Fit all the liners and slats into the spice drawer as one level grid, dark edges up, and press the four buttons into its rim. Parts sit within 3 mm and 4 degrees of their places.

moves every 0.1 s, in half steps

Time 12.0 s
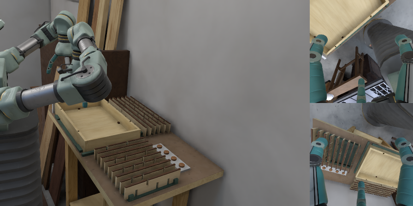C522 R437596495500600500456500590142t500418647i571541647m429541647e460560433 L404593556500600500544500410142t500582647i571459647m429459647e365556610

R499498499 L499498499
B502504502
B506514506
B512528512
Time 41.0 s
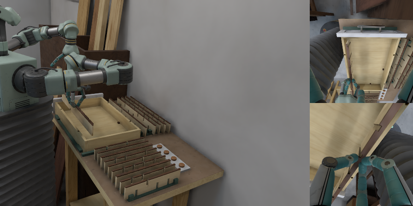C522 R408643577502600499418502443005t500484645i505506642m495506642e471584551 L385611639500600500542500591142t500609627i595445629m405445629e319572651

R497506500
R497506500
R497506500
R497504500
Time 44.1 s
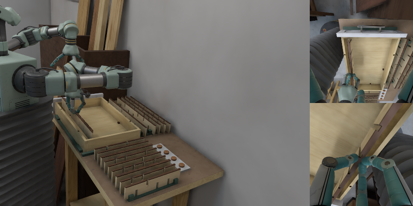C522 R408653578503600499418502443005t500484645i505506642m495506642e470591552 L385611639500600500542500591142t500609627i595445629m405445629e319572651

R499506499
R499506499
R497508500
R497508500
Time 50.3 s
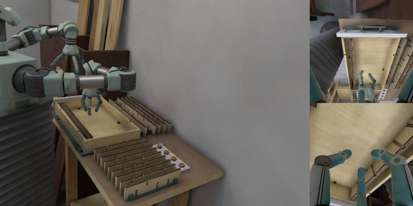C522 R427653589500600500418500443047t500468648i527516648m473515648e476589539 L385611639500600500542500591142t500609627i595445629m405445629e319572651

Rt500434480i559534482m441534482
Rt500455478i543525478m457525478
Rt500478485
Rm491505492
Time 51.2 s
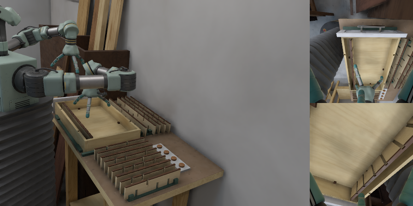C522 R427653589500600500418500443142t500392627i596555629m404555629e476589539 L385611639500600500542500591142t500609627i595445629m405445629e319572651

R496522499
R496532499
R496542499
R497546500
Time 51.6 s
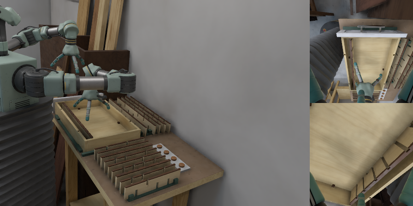C522 R427658589500600500418500443142t500392627i596555629m404555629e476592540 L385611639500600500542500591142t500609627i595445629m405445629e319572651

R497548500
R494550500500502500500
R496550499
R494550497
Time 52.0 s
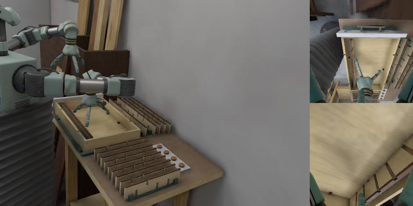C522 R426667589500600500417500444142t500392627i596555629m404555629e475598540 L385611639500600500542500591142t500609627i595445629m405445629e319572651

R496544499500500500500
R494540497
R494526494
R491516492
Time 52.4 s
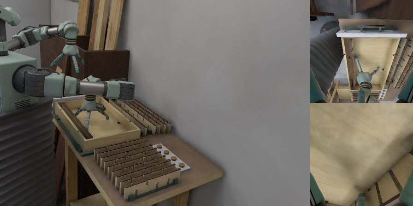C522 R426675589500600499417500444142t500392627i596555629m404555629e475603541 L385611639500600500542500591142t500609627i595445629m405445629e319572651

R491504492
hold
hold
hold
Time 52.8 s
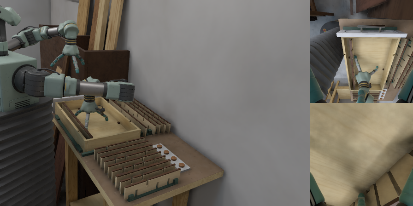C522 R425675588500600500417500444142t500392627i596555629m404555629e475603541 L385611639500600500542500591142t500609627i595445629m405445629e319572651

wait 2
R496496499
R493496496
R492496494
R492498494
R490498493
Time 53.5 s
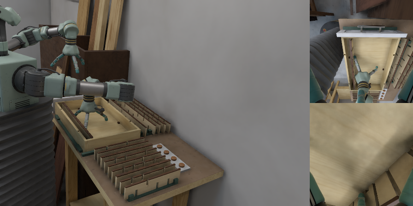C522 R424675587500600500417500444142t500392627i596555629m404555629e475603541 L385611639500600500542500591142t500609627i595445629m405445629e319572651

R490498493
R490498493
R492498494
R492498494
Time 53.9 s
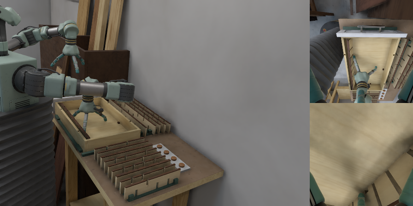C522 R423675587500600500417500444142t500392627i596555629m404555629e475604541 L385611639500600500542500591142t500609627i595445629m405445629e319572651

R492498494
R492498494
R492496494
R492496494
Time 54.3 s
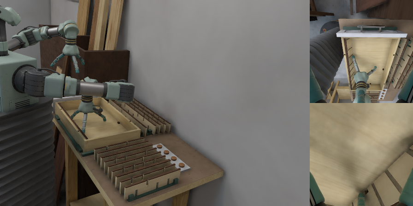C522 R422675586500600500417500444142t500392627i596555629m404555629e474604541 L385611639500600500542500591142t500609627i595445629m405445629e319572651

R492496494
R492498494
R490498493
R490498493
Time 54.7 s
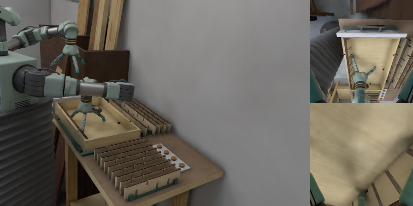C522 R421675585500600500417500444142t500392627i596555629m404555629e474604542 L385611639500600500542500591142t500609627i595445629m405445629e319572651

R490498493
R490498493
R489498494
R489498494
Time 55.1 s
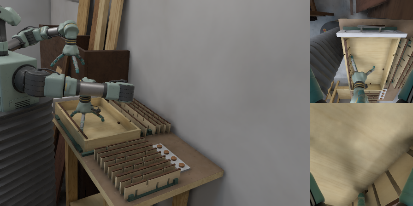C522 R420675584500600500417500444142t500392627i596555629m404555629e474605542 L385611639500600500542500591142t500609627i595445629m405445629e319572651

R492498494
R493498493
R494498494
R494498494
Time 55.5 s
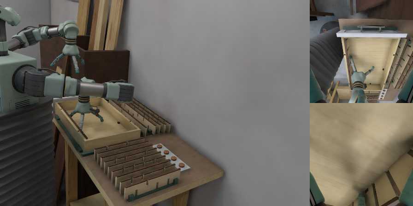C522 R419676583500600500417500444142t500392627i596555629m404555629e474605542 L385611639500600500542500591142t500609627i595445629m405445629e319572651

R493498496
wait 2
Ri499502499
Rm500502499
Ri499503499
R494498497
Ri501504497
Ri502504497m500503499
R497498500
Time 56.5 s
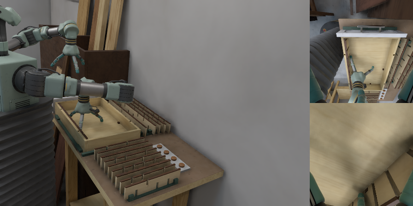C522 R419676583500600500417500444142t500392627i594554630m404554629e474605542 L386611639500600500542500591142t500609627i595445629m405445629e319572651

Ri503505496
R497496497m500503498
hold
R496496496i503504496
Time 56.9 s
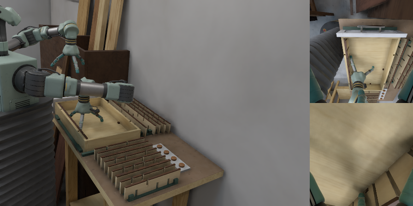C522 R419676584500600500417500444142t500392627i595555629m405555629e474605542 L386611639500600500542500591142t500609627i595445629m405445629e319572651

hold
R497496497
R501492501
R507486504i503504495m498502497
R510470507
R510452507i502502497m498500498
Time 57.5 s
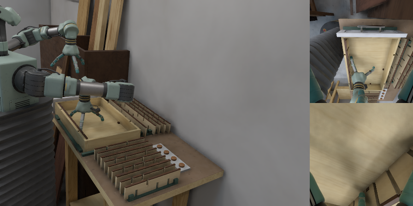C522 R420674584500600500417500444142t500392627i595557628m407555630e474604542 L385611639500600501542500591142t500609627i595445629m405445629e319572651

R509434508i502499499m497500498
R509424508500498500500i502499499m497500498
R510418510500494500500i501498500
R511418511500492500500
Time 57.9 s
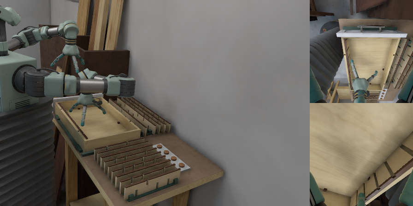C522 R422662586500600500418500443142t500392627i596556628m405555629e475596541 L385611639500600500542500591142t500609627i595445629m405445629e319572651

R511424511500490500500
R513434510499490499500
R511448508499490499500
R510462507
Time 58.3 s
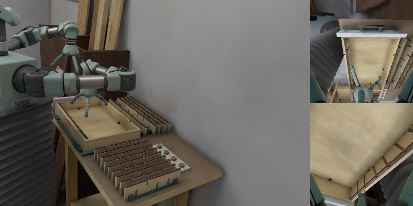C522 R424651588500600500421500438142t500392627i595555629m405555629e475589540 L385611639500600500542500591142t500609627i595445629m405445629e319572651

R506478503500496500500
hold
hold
hold
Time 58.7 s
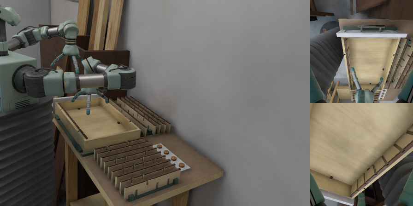C522 R425648588500600500423500437142t500392627i595555629m405555629e475587540 L385611639500600500542500591142t500609627i595445629m405445629e319572651

R500496500500494500500t500505505i496498503m504498503
R504494504500488500500t500513511i488494508m512493508
R510492507500480500500i488494508m511493508
R514492511500472500500t500513510i489494508m511494508
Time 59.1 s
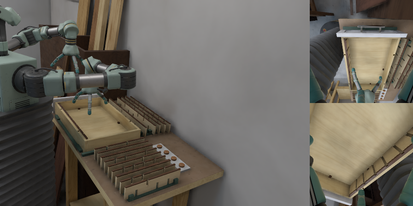C522 R426648589500600500425500434142t500400635i588551634m412551634e475586539 L385611639500600500542500591142t500609627i595445629m405445629e319572651

R520490514500464500500t500511508i490494508m511494509
R521490516500458500500t500511507i490494508m510495508
R523490517500454500500t500510505i490494507m510494507
R523492517500454500500t500509503i490494505m512493504
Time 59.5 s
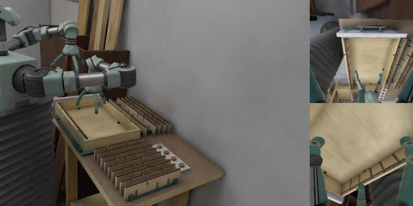C522 R429647591500600499441499419142t500414645i577544643m424544644e475584538 L385611639500600500542500591142t500609627i595445629m405445629e319572651

R524492518501454499500t500507501i490494502m512493502
R524492518501454499500t500505500i491495501m509495500
R525494517500454500500t500503500i489494500m510494500
R527494515500454500500t500504500i489494500m510494500
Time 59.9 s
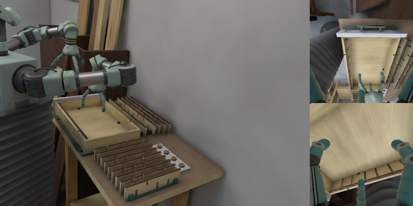C522 R435646595500600500468500405131t500423646i563536646m439536646e475582538 L385611639500600500542500591142t500609627i595445629m405445629e319572651

R527494515500454500500t500510500i489494500m511494500
R527492515501454499500t500510500i489494500m511494500
R525490517500452500500t500510500i489493500m511494500
R523490517500452500500t500508500i489493500m511494500
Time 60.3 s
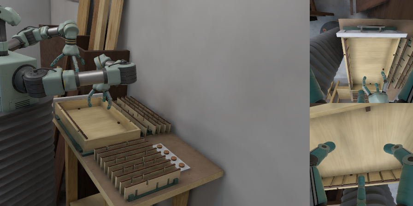C522 R440645597500600500495500400103t500434647i549529646m452528646e475580537 L385611639500600500542500591142t500609627i595445629m405445629e319572651

R524492518500454500500t500508500i489494500m510494500
R523490520501454499500t500509500i489494500m510494500
R524490518501454499500t500510500i490494500m510494500
R524490518500454500500t500510500i490494500m510494500
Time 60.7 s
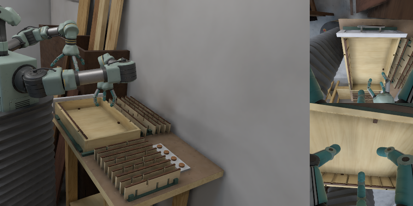C522 R444644601500600500522500403077t500445647i537521646m464521647e475578538 L385611639500600500542500591142t500609627i595445629m405445629e319572651

R523490517500454500500t500510500i490494500m510494500
R524490518500454500500t500512500i490494500m510494500
R523490517500454500500t500512500i490494500m510494500
R524490518500454500500t500512500i496498500m504497500
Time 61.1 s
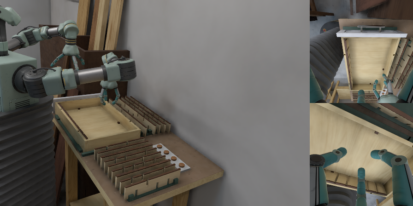C522 R449643604500600499548500412050t500459647i525515647m475514647e474576539 L385611639500600500542500591142t500609627i595445629m405445629e319572651

R523490517500452500500t500512500i496498500m504497500
R524490518501452499500t500512500i497498500m503498500
R523492517501454499500t500502499i496497499m504498499
R523490520501454499500t500510496i484491493m515492493
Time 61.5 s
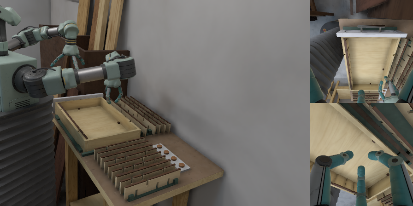C522 R453642607500600500570500429034t500472647i521512646m480511647e473575540 L385611639500600500542500591142t500609627i595445629m405445629e319572651

R521492518500454500500t500502499i498499499m502499499
R523492520500454500500t500511497i491495495m510494495
R523492517500454500500t500498502i507504503m493504503
R523492517500454500500t500499501i501501501m499501501
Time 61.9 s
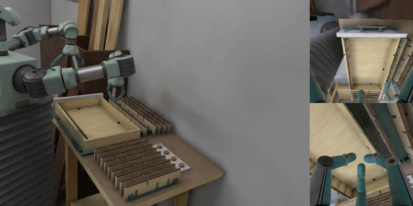C522 R457641610500600499585500447017t500479644i513507643m488507643e472573542 L385611639500600501542500591142t500609627i595445629m405445629e319572651

R523492517500454500500t500504499i494497498m505497498
R525492517500454500500t500500501i501501501m498501501
R525492517500452500500t500504499i497498499m503498499
R525490517500452500500t500497502i508504504m492505504
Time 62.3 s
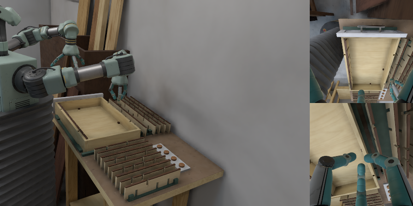C522 R462640614500600499597500476019t500479645i513508644m486508644e471572544 L385611639500600500542500591142t500609627i595445629m405445629e319572651

R524490516501452499500
R525490514501454499500m494504502
R525490514501454499500
R524490516500454500500i501501500
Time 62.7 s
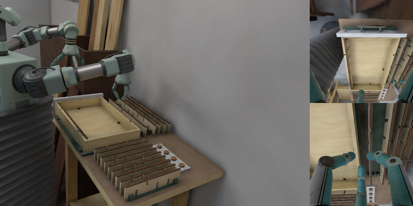C522 R466639616500600500600500500029t500477646i519511647m481511647e470571546 L385611639500600500542500591142t500609627i595445629m405445629e319572651

R523492517500454500500
R523492517500454500500
R523492517500454500500
R520492517500454500500
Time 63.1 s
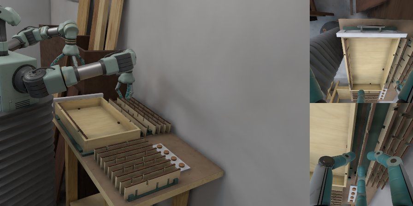C522 R471638619500600500595500530030t500477647i520511647m480512646e469571549 L385611639500600500542500591142t500609627i595445629m405445629e319572651

R518492516500456500500
R517492514501462499500
R514494511501470499500
R510494507501478499500
